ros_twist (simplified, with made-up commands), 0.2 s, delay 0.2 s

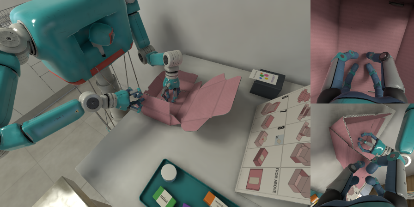R 375 -67 131, 36 79 -50, 39 37 85, 6, tips 0 0 123, 19 0 91, 0 19 91, -19 0 91. L 425 82 20, 8 -25 -97, -50 -85 18, 30, tips 0 21 123, 21 0 123, 0 -22 123, -22 0 123. Base. Camera 720 -349 605, -45 47 -76, 80 59 -11

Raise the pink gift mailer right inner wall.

right_twist: {linear: {x: 0.007, y: -0.081, z: -0.024}, angular: {x: 0.00, y: 0.00, z: 0.00}}
right_gripper: {position: 0.007}
right_thumb: {thumb_x: 0.000, thumb_y: 0.000, thumb_z: 0.000}
right_index: {index_x: 0.000, index_y: 0.000, index_z: 0.000}
right_middle: {middle_x: 0.000, middle_y: 0.000, middle_z: 0.000}
right_ring: {ring_x: 0.000, ring_y: 0.000, ring_z: 0.000}
left_twist: {linear: {x: 0.000, y: 0.000, z: 0.000}, angular: {x: 0.00, y: 0.00, z: 0.00}}
left_gripper: {position: 0.040}
left_thumb: {thumb_x: 0.000, thumb_y: 0.000, thumb_z: 0.000}
left_index: {index_x: 0.000, index_y: 0.000, index_z: 0.000}
left_middle: {middle_x: 0.000, middle_y: 0.000, middle_z: 0.000}
left_ring: {ring_x: 0.000, ring_y: 0.000, ring_z: 0.000}
cmd_vel: {linear: {x: 0.000, y: 0.000}, angular: {z: 0.00}}
